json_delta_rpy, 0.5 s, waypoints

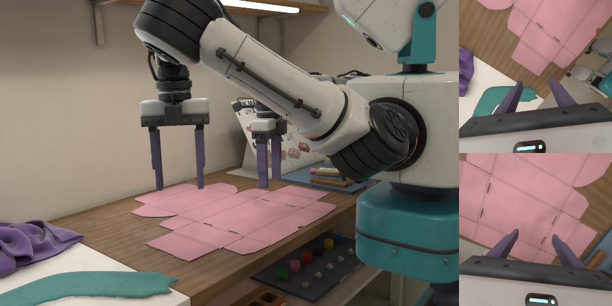R 452 -57 87, 0 -1 -100, 30 -96 1, 91. L 419 283 160, 0 1 -100, -73 -69 0, 70. Base. Camera -207 806 380, 67 -72 -20, -74 -67 -4

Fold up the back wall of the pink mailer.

{"right": {"position": {"x": -3.4, "y": 3.7, "z": -35.0}, "rotation": {"roll": 0.4, "pitch": 0.2, "yaw": -15.7}, "grip": 0.61}, "left": {"position": {"x": 0.0, "y": -0.5, "z": -0.3}}, "base": {"forward": -0.2, "left": 0.0, "turn_left": 0.0}}
